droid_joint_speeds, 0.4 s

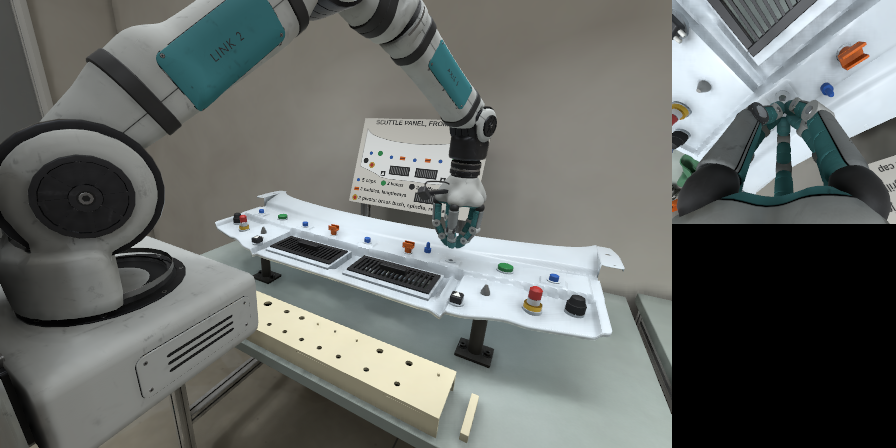R joints 21 43 80 2 57 -22, 655 -224 214, 2 3 -100, 100 -1 2, 7, tips 0 -10 149, 11 -3 148, 6 9 148, -8 10 148, -12 -3 147. Torso joints 752. Base. Camera -66 -357 485, 80 50 -33, 53 -85 1

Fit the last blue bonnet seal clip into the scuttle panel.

[-0.02, 0.00, 0.01, 0.00, 0.00, 0.09, 0.96, 0.000, -0.020, -0.002, 0.012, -0.002, -0.001, 0.010, 0.013, -0.002, -0.006, 0.008, -0.001, -0.011, -0.004, 0.002, 0.000, 0.000, 0.000, 0.000]
